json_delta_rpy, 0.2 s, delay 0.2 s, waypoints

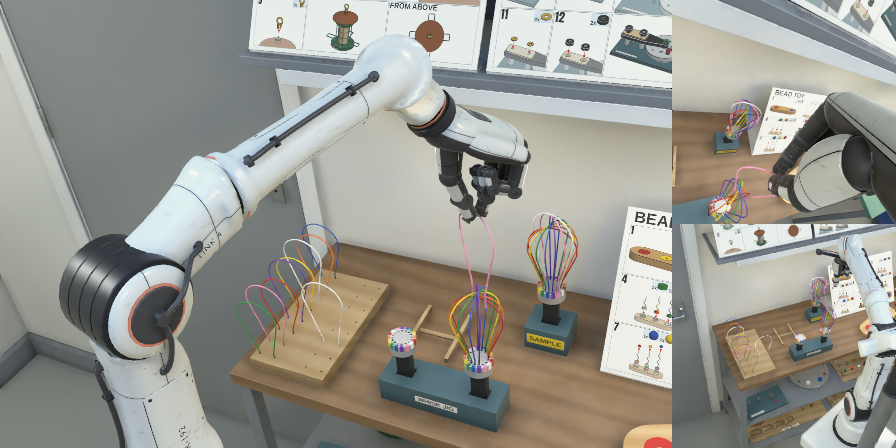R 496 -319 416, 0 5 -100, 55 -84 -4, 0, tips 22 56 176, 23 76 178, 9 62 98, -14 59 87, -31 57 78. Base. Camera -477 -362 1098, 79 21 -57, 15 -98 -14

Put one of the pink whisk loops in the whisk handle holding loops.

{"arm": {"position": {"x": 0.0, "y": -0.5, "z": -23.5}, "rotation": {"roll": -0.1, "pitch": -0.1, "yaw": -0.1}, "thumb": {"thumb_x": 0.7, "thumb_y": 3.7, "thumb_z": -1.0}, "index": {"index_x": 0.9, "index_y": -3.2, "index_z": -0.7}, "middle": {"middle_x": 0.0, "middle_y": 0.0, "middle_z": -0.2}, "ring": {"ring_x": -0.2, "ring_y": 0.0, "ring_z": 0.6}, "little": {"little_x": 0.5, "little_y": 0.0, "little_z": -0.1}}, "base": {"forward": 0.3, "left": 0.2, "turn_left": 0.0}}
